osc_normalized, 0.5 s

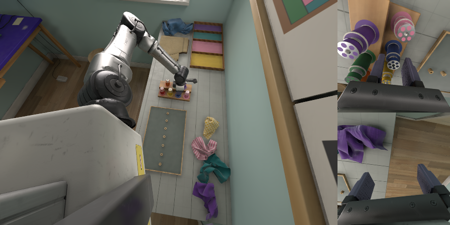R 293 -322 149, 0 0 -100, 0 -100 0, 94. L 335 486 92, 0 0 -100, -26 -97 0, 39. Head 79 69. Camera 171 55 815, 7 35 -93, 98 -20 0

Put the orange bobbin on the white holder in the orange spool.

[0.000, 0.000, 0.000, 0.000, 0.000, 0.000, -1.00, -0.283, -0.261, 0.152, 0.000, 0.000, 0.000, 0.18, 0.000, 0.000]
